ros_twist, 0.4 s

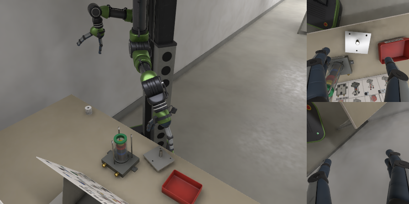R 269 -221 272, 52 0 -85, 85 0 52, 126, tips 0 -75 146, 12 74 147, -12 74 147. L 115 581 161, 0 1 -100, -26 97 1, 126, tips 0 75 145, 12 -74 147, -12 -74 146. Base. Camera 442 1222 882, -33 -73 -59, -92 38 4

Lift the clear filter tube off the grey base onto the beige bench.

right_twist: {linear: {x: 0.000, y: 0.000, z: 0.000}, angular: {x: 0.00, y: 0.00, z: 0.00}}
right_gripper: {position: 0.126}
right_thumb: {thumb_x: 0.000, thumb_y: 0.000, thumb_z: 0.000}
right_index: {index_x: 0.000, index_y: 0.000, index_z: 0.000}
right_middle: {middle_x: 0.000, middle_y: 0.000, middle_z: 0.000}
left_twist: {linear: {x: 0.151, y: -0.057, z: 0.093}, angular: {x: 0.01, y: 0.00, z: 0.39}}
left_gripper: {position: 0.100}
left_thumb: {thumb_x: 0.000, thumb_y: -0.040, thumb_z: 0.001}
left_index: {index_x: 0.000, index_y: 0.038, index_z: 0.001}
left_middle: {middle_x: 0.000, middle_y: 0.041, middle_z: 0.001}
cmd_vel: {linear: {x: 0.000, y: 0.000}, angular: {z: 0.000}}
